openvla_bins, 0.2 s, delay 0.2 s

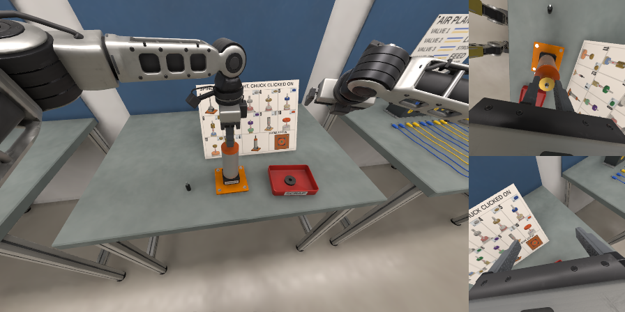R 278 -151 458, 23 -7 97, 95 21 -21, 110. L -14 -51 464, 0 70 72, -9 -71 69, 29. Base. Head 0 46. Camera 509, 0 -70 -72

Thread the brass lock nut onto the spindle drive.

128 128 128 128 128 128 255 128 129 129 128 128 128 38 128 128 128 128 128
